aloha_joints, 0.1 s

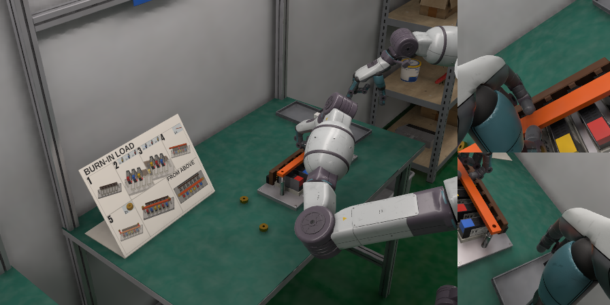R joints 129 103 -89 129 86 -62 13, 521 -476 185, 0 0 -100, 97 25 0, 72, tips 21 -5 154, 21 120 155, 9 55 92. L joints 94 12 -67 110 35 -98 62, 658 -189 101, 0 -1 -100, -96 30 0, 9, tips 24 -36 133, 27 -75 135, 9 -56 79. Torso joints 401. Base. Camera 289 1453 1176, 32 -78 -54, -93 -36 -3
[1.634, 0.204, -1.163, 1.923, 0.606, -1.715, 1.077, 0.07, 0.024, -0.036, 0.133, 0.027, -0.075, 0.135, 0.009, -0.056, 0.079, 2.244, 1.802, -1.561, 2.252, 1.505, -1.078, 0.230, 0.60, 0.021, -0.005, 0.154, 0.021, 0.120, 0.155, 0.009, 0.055, 0.092, 0.401, 0.000, 0.000, 0.000]

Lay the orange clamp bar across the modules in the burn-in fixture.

[1.629, 0.205, -1.160, 1.922, 0.614, -1.708, 1.070, 0.00, 0.025, -0.044, 0.130, 0.029, -0.064, 0.130, 0.009, -0.055, 0.080, 2.244, 1.802, -1.561, 2.252, 1.505, -1.078, 0.230, 0.60, 0.021, -0.005, 0.154, 0.021, 0.120, 0.155, 0.009, 0.054, 0.092, 0.402, 0.000, 0.000, 0.000]
